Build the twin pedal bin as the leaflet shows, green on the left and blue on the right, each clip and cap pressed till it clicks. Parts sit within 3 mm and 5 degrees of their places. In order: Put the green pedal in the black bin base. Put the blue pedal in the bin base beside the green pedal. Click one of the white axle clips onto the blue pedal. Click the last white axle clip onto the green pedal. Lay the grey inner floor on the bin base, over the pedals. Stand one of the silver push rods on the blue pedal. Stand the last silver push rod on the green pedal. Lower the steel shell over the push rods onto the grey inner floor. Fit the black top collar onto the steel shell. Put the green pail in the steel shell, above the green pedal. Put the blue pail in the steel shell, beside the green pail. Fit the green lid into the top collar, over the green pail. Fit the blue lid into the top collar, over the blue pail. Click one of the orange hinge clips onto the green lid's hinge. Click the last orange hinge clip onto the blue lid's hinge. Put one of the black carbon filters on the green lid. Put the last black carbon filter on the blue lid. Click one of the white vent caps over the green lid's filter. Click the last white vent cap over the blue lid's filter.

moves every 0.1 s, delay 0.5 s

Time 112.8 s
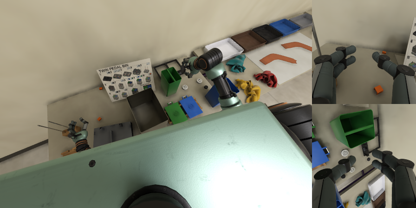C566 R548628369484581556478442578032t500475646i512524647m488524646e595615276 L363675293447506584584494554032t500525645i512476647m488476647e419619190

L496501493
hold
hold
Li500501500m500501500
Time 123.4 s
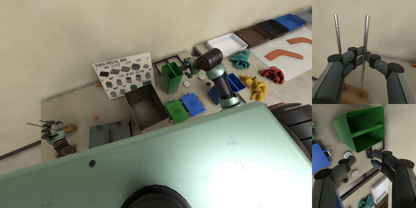C566 R548628368484581556478442578032t500475646i512524647m488524646e595615275 L341655288432502573573499568000t500508644i512496646m488495646e404608183

L501499499i500489501
Lm500496501
hold
hold
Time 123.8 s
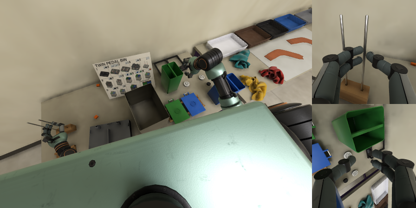C566 R548628369484581556478442578032t500475646i512524647m488524646e594616276 L344655285432500573573500568020t500520644i512483645m488483645e405608181

L500499499
Lt500503501i500498501m500498501
Lt500514504i500487503m500487503
Lt500530504i500470503m500473503
Lt500536501i500465501m500461500
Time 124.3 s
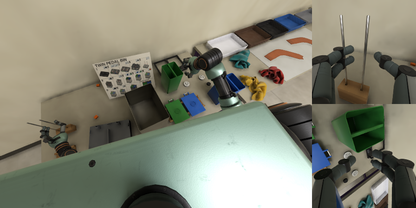C566 R548628369484581556478442578032t500475646i512524647m488524646e595616276 L344655284432500573573500568039t500529645i512472646m488472647e405608181

Lt500532496i500468497
Lt500518496i500480496m500480496
Lt500509497
Li500496499
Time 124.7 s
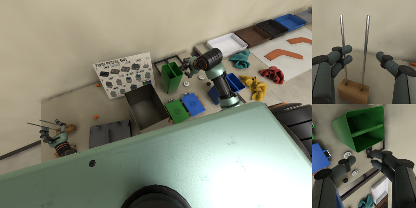C566 R548628369484581556478442578032t500475646i512524647m488524646e595616276 L344655284432499573573500568056t500537648i512465649m488465649e405608181

hold
Lt500492500i500509500m500508500
Lt500488500i500512500m500512500
Lt500489500i500511500m500511500
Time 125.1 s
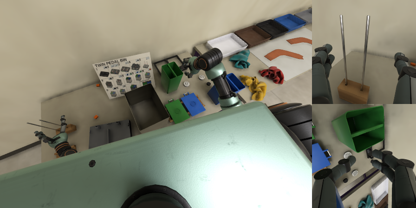C566 R548628369484581556478442578032t500475646i512524647m488524646e595616276 L344655285432499573573500568126t500573646i512428647m488429648e405608181

Lt500492499i500511499m500510499
Lt500493500i500511500m500511500
Lt500494500i500511500m500511500
Lt500494500i500512500m500512500
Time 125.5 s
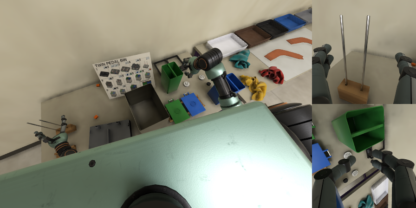C566 R548628369484581556478442578032t500475646i512524647m488524646e595616276 L344655285432499573573500568121t500570646i512432647m488432647e405608181

Lt500493500i500512496m500511496
Lt500492500i500512491m500511491
Lt500491500i500513485m500513485
Lt500491496i500511488m500511488
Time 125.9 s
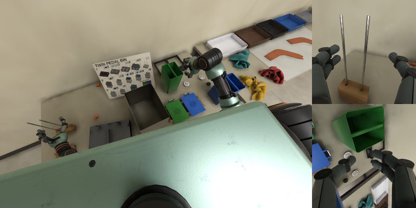C566 R548628369484581556478442578032t500475646i512524647m488524646e595616276 L344655285432499573573500568095t500559646i512446647m488446647e405608181

Lt500491493i500510493m500510493
Lt500491489i500510498m500510498
Lt500488487i500512499m500512499
Lt500490490i500506499m500506499
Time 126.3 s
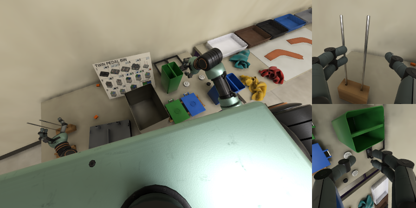C566 R548628369484581556478442578032t500475646i512524647m488524646e595616276 L344655285432499573573500568071t500550646i512462640m488462641e405608181

Lt500492495i500505500m500505500
Lt500494499m500503500
Lt500495500
Lt500492500
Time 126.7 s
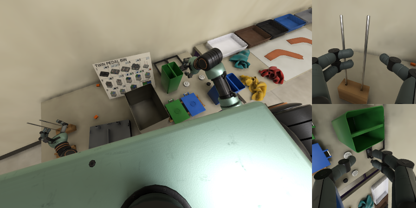C566 R548628369484581556478442578032t500475646i512524647m488524646e595616276 L344655285432499573573500568045t500537637i512476631m488475631e405608181

hold
Lt500495500
Lt500500499i500502499m500502499
Lt500498500i500501500m500501500
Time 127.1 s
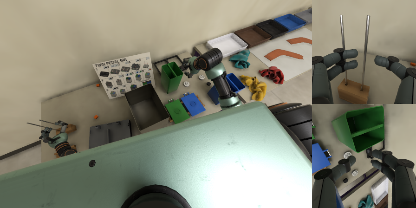C566 R548628369484581556478442578032t500475646i512524647m488524646e595616276 L344655285432499573573500568026t500526630i512482631m488482631e405608181

Lt500499499i500502499m500501499
Lt500498500i500499500m500499500
Li500499500
hold
L500499501
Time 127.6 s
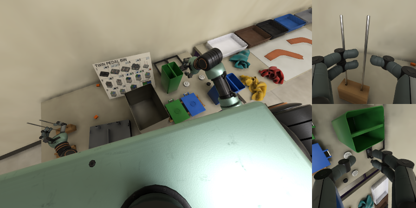C566 R548628369484581556478442578032t500475646i512524647m488524646e595616276 L344655285432499573573500568019t500519629i512483630m488484630e405608181

L497499504
L494499507
L492499509
L492499509
L494499507
L497499504
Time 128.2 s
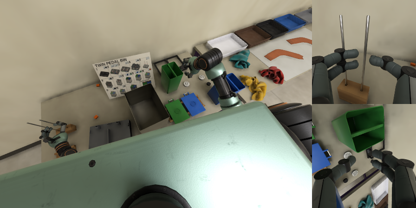C566 R548628369484581556478442578032t500475646i512524647m488524646e594616276 L343655285432499573573500568018t500518629i512483630m488483630e405609182

L499499501
hold
hold
Lt500495500i500505500m500504500
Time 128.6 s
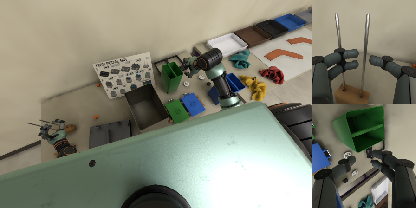C566 R548628369484581556478442578032t500475646i512524647m488524646e595616276 L340655289432499573573500568018t500518629i512483630m488483630e404610185

hold
Li500505500m500504500
Lt500497500i500505500m500504500
Lt500497500i500505500m500504500
Lt500497500i500505500m500504500
Lt500497500i500505500m500504500
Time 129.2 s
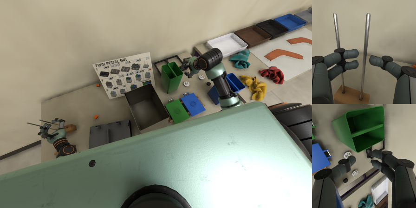C566 R548628369484581556478442578032t500475646i512524647m488524646e595616276 L340655290432499573573500568014t500516629i512485630m488484630e404610186

Lt500502500i500499500m500504500
Li500499499m500505500
Lt500498498i500502498m500500499
Lt500495497i500505498m500501498
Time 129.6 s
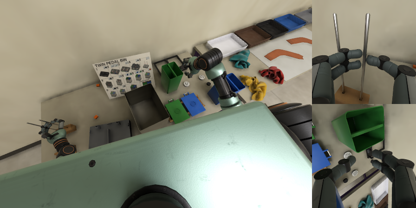C566 R548628369484581556478442578032t500475646i512524647m488524646e595616276 L340655290432499573573500568005t500512629i512491631m488489630e404610186

hold
Lt500496499m500502499
hold
Lm500502499
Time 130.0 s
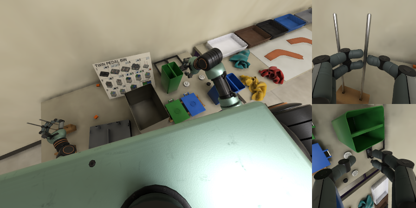C566 R548628369484581556478442578032t500475646i512524647m488524646e595616276 L340655290432499573573500568003t500512629i512492630m488492631e404610186

L501498499m500503499
Li500504498
hold
L501499499
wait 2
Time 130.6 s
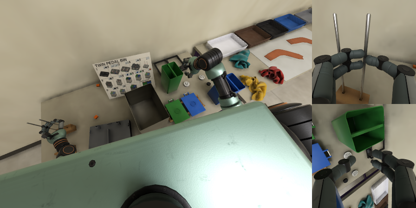C566 R548628369484581556478442578032t500475646i512524647m488524646e595616276 L340655290432499573573500568001t500511629i512493630m488492630e404610186

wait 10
Lm500502500
hold
hold
hold
hold
hold
hold
hold
hold
L500499499500500499500
L499499500499500499500
L498498500499500499500
hold
L499499499500500499500i500505497
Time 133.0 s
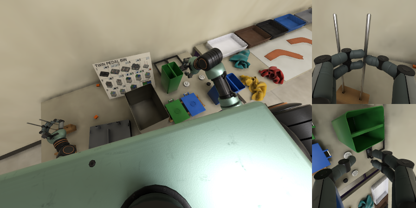C566 R548628369484581556478442578032t500475646i512524647m488524646e595616276 L340655290432500573573500568001t500511630i512493630m488492631e404610186

hold
hold
L501499499
hold
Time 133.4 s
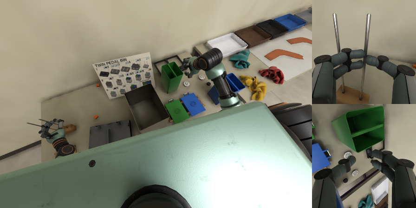C566 R548628369484581556478442578032t500475646i512524647m488524646e595616276 L339655290432501573573499568001t500511630i512493630m488492631e403610185

hold
hold
R501498499 L500498499
hold
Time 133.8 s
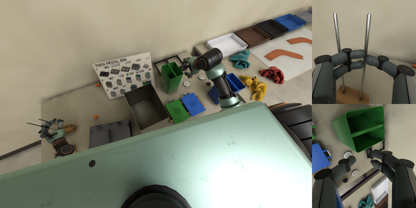C566 R548628368484581556478442578032t500475646i512524647m488524646e595616276 L339655290432502573573499568001t500511630i512493630m488492631e403609185

R501498499 L501497499
R500498499
R500497499e499498499 L501497499e501498501
R500497499e499497499 L500497499
R501497499e500497499 L500497499
R501497499e500498500 L500497499
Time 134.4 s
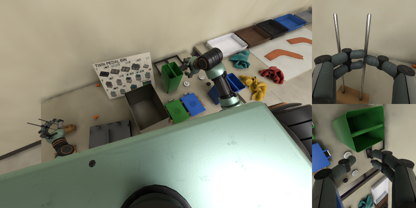C566 R548628368484581556478442578032t500475646i512524647m488524646e595615276 L339655290432502573573499568001t500511630i512494630m488492631e403609185

R501497499e500498500 L501496500
R501497499e500497500 L501496500
R501496499e500497500 L501496499
R501496499e499497500 L500496499
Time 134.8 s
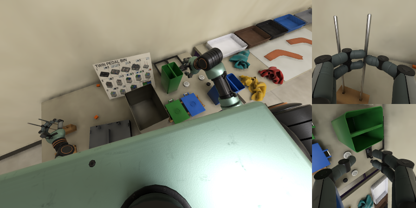C566 R548628368484581556478442578032t500475646i512524647m488524646e595615276 L339655290432502573573499568000t500511630i512494630m488493631e403609185

R500495499e499497500 L500495499
R500495499e499497500 L500495499
R500495499e500496500 L501495499
R501496499e500496500 L501495499
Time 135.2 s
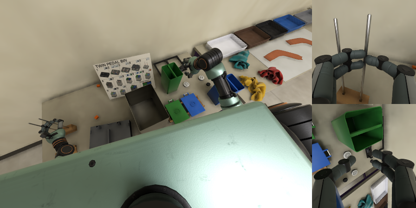C566 R548628368484581556478442578032t500475646i512524647m488524646e595615276 L339655290432502573573499568000t500511630i512494630m488493631e403609185

R501495499e500496500 L501495499t500496498m500502499
R501495499e500496500 L501494499
R501494499e500495500 L500494499
R501495499e500495500 L500494499
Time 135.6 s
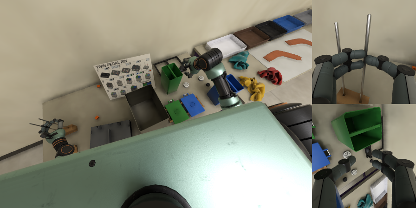C566 R548628368484581556478442578032t500475646i512524647m488524646e595615276 L339655290432502573573499568000t500511630i512494630m488493631e403609185

R501495499e500495500 L500494499
R500495499e499496500 L501494499
R500494499e499495500 L501494499
R500493499e499495500 L501494499
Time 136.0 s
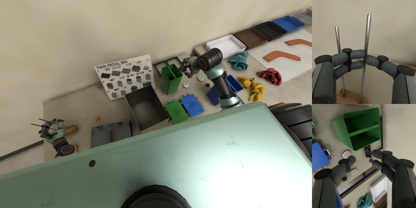C566 R548628368484581556478442578032t500475646i512524647m488524646e595615276 L339655290432502573573499568000t500510630i512494630m488493631e403609185

R501493499e500495500 L500494499
R501494499e500495500 L500493499
R501494499e500495500 L500493499
R501494499e500495500 L501493499
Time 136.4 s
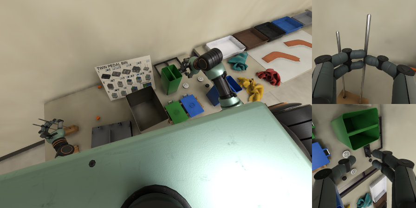C566 R548628368484581556478442578032t500475646i512524647m488524646e595615276 L339655290432502573573499568000t500510629i512494630m488493631e403609185

R501493499e500494500 L501494499
R501493499e500494500 L501493499
R500494499e499495500 L501493499
R500494499e499495500 L501493499
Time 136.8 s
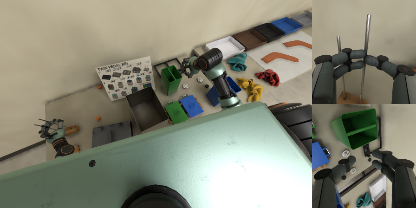C566 R548628369484581556478442578032t500475646i512524647m488524646e595615276 L339655290432502573573499568000t500510629i512494630m488493631e403609185

R501493499e500494500 L500493499
R501493499e500494500 L500493500
R501494499e500495500 L500493500
R500494499e499495500 L501494499
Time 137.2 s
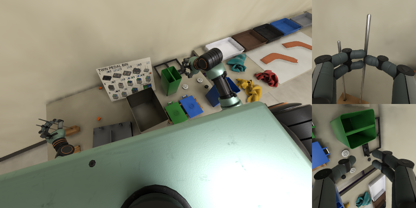C566 R548628369484581556478442578032t500475646i512524647m488524646e595615276 L339655290432502573573499568000t500510629i512494630m488493631e403609185

R501493499e500494500 L501493499
R501493499e500494500 L501493499
R501494499e500495500 L501493499
R500494499e499495500 L500494499
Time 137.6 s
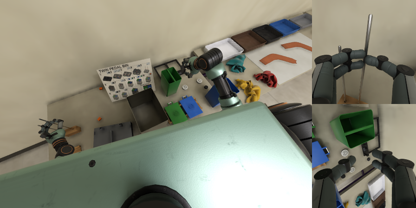C566 R548628369484581556478442578032t500475646i512524647m488524646e595615276 L339655290432502573573499568000t500510629i512494630m488493631e403609185

R500493499e499495500 L500494499
R501493499e500495500 L500494499
R501494499e500495500 L501493499
R501494499e500495500 L501493499
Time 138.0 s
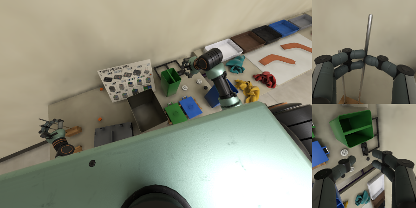C566 R548628369484581556478442578032t500475646i512524647m488524646e595615276 L339655290432502573573499568000t500510629i512494630m488493631e403609185

R501494499e500495500 L501493499
R501495499e500495500 L501495499
R500495499e499496500 L501494499
R500495499e499496500 L500494499
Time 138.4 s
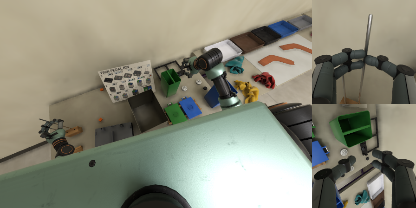C566 R548628369484581556478442578032t500475646i512524647m488524646e595615276 L339655290432502573573499568000t500510629i512494630m488493631e403609185

R501494499e500496500 L500494499
R501494499e500495500 L500495499
R501495499e500496500 L501495499
R501496499e500496500 L501495499
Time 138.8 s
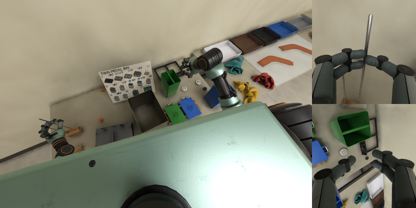C566 R548628369484581556478442578032t500475646i512524647m488524646e595615276 L339655290432502573573499568000t500510629i512494630m488493631e403609185

R501496498e500497500 L501495499
R501495499e500497500 L501495499
R500495499e499497500 L501496499
R500496499e499497500 L500496499
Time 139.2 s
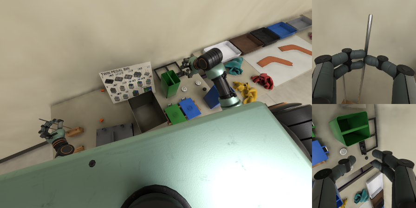C566 R548628369484581556478442578032t500475646i512524647m488524646e595615276 L339655290432502573573499568000t500510629i512494630m488493631e403609185

R501497499e500497500 L500496499
R501497499e500498500 L500496499
R501496499e500498500 L501496499
Re499498500
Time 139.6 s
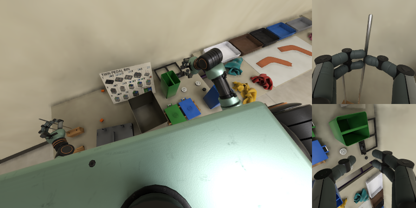C566 R548628369484581556478442578032t500475646i512524647m488524646e595615276 L339655290432502573573499568000t500510629i512494630m488493631e403609185

R501497499 L501497499
hold
R500497499 L500497499
L500497499
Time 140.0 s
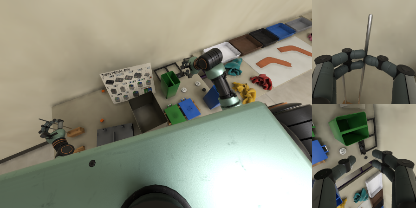C566 R548628369484581556478442578032t500475646i512524647m488524646e595615276 L339655290432502573573499568000t500510629i512494630m488493631e403609185

hold
L501498499
hold
hold
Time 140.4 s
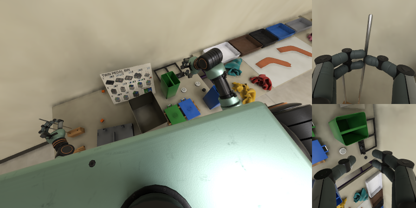C566 R548628369484581556478442578032t500475646i512524647m488524646e595615276 L339655290432502573573499568000t500510629i512494630m488493631e403609185

hold
L500499499500500497500
R501499499 L500499499501500495500
L501498500501500496500
hold
L501499499
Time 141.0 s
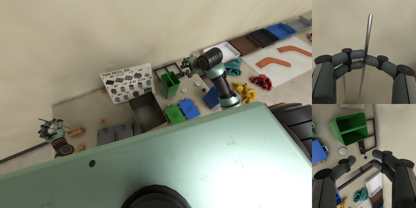C566 R548628369484581556478442578032t500475646i512524647m488524646e595615276 L339654290432502573573499568000t500510629i512494630m488493631e403609185

hold
L501499499
L506497500500501500500
L514495501500503500500
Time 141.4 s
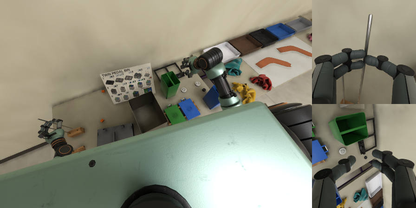C566 R548628369484581556478442578032t500475646i512524647m488524646e595615276 L339654290432505573573495568000t500510629i512494630m488493631e402608184

L524491502500505500500
L531489503500507500500
L537488504500509500500
L539491503500510500500
L540493502500511500500
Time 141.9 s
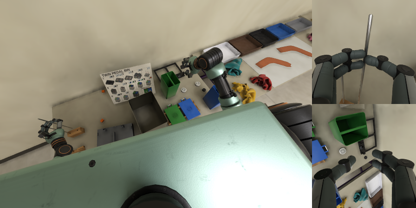C566 R548628369484581556478442578032t500475646i512524647m488524646e595615276 L340654290432505574573494568000t500510629i512494630m488493631e402607183

L541496501500512500500
L540498501501512500500
L539499502501512500500
L539499502500512500500
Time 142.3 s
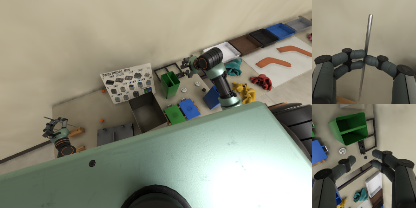C566 R548628369484581556478442578032t500475646i512524647m488524646e595615276 L354650292440505580580495560000t500510629i512494630m488493631e404605178

L539499502500512500500
L539500501500512500500
L541501500500512500500
L540501500500512500500
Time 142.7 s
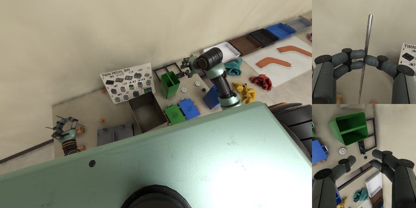C566 R548628369484581556478442578032t500475646i512524647m488524646e595615276 L368649293452505588588494548000t500510629i512494630m488493631e408605174

L541501500500512500500
L541501500500512500500
L540500501500512500500
L540500502500513500500
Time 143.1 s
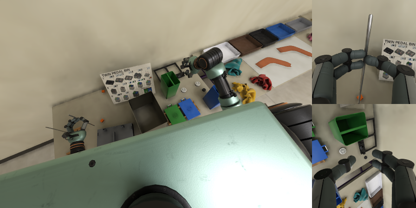C566 R548628369484581556478442578032t500475646i512524647m488524646e595615276 L387649294469505595595495531000t500510629i512494630m488493631e417606171

L540501503500513500500
L539502502500512500500
L537503502500512499500
L533504501500510499500
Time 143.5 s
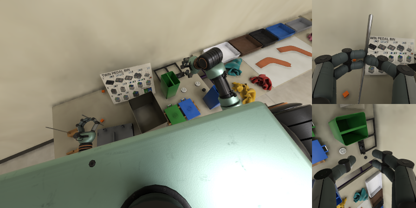C566 R548628369484581556478442578032t500475646i512524647m488524646e594615276 L404650295484505599599495516000t500510629i512494630m488493631e426607169

L528505500500508500500
L520504500501506500500
L513502499501504500500
L506501499500503500500
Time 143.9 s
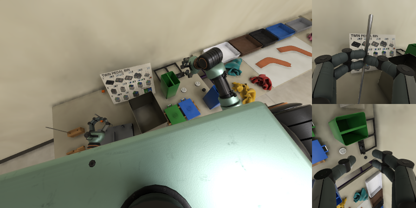C566 R548628369484581556478442578032t500475646i512524647m488524646e594615276 L419651296499505600600495502000t500510629i512494630m488493631e433609169

hold
hold
hold
hold
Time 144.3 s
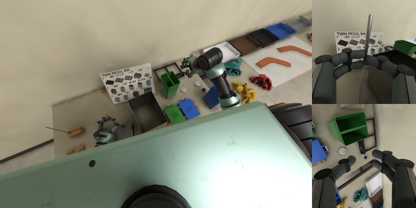C566 R548628369484581556478442578032t500475646i512524647m488524646e594615276 L431653297510505599599495491000t500510629i512494630m488493631e440611171

hold
L500501498i500504498m500503498
L500503498
L501503497
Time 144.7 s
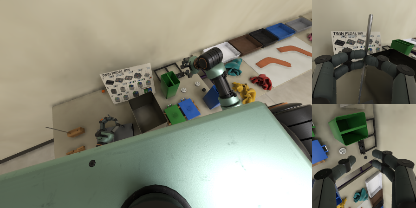C566 R548628369484581556478442578032t500475646i512524647m488524646e594615276 L433654297512505599599495488000t500510629i512494630m488493631e441611171

L501502498
L500502498
hold
hold
hold
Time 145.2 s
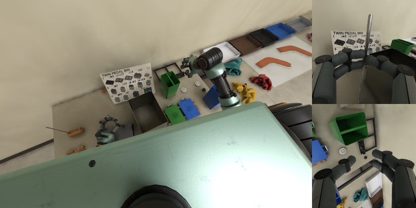C566 R548628369484581556478442578032t500475646i512524647m488524646e594615276 L433654296512505599599495488000t500510629i512494630m488493631e441611171

hold
hold
hold
hold
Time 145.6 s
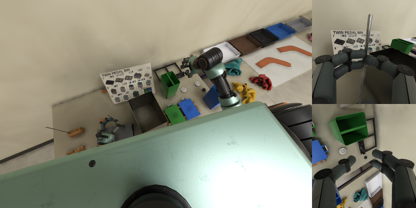C566 R548628369484581556478442578032t500475646i512524647m488524646e594615276 L433655296512505599599495488000t500510629i512494630m488493631e441611171

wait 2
L500500499
hold
R500500499 L500501499
R500501499
L499501499
R500501498 L499501499
R500502498 L500502499
R500502499e500503500 L500502499e501503499
R500499499e500500500 L500499499e500500500
hold
